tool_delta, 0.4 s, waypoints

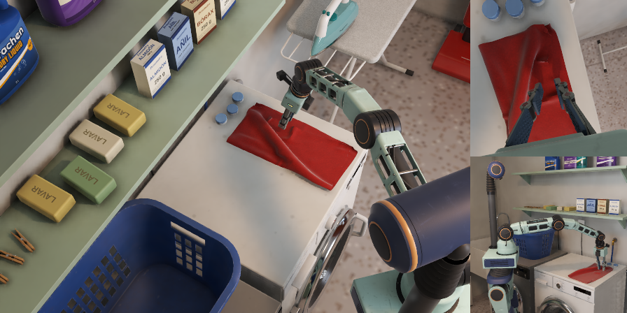R 101 1582 1192, -21 97 10, 53 2 85, 29. Camera 2478, -4 83 55, 100 4 0

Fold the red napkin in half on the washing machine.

R501502520500504499500
